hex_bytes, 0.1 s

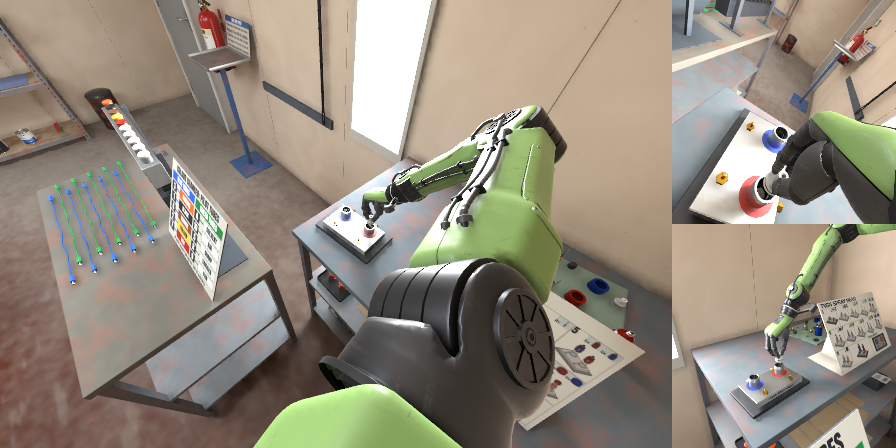R 118 647 574, -1 100 -2, -64 1 77, 5, tips 14 37 125, 24 56 125, 6 57 125, -11 43 56. Base. Head -52 50. Camera 1604, 0 77 64, 100 0 0

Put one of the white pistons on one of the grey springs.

7FD804844800800800FFF800800800800800800800800800800800800800800800800800
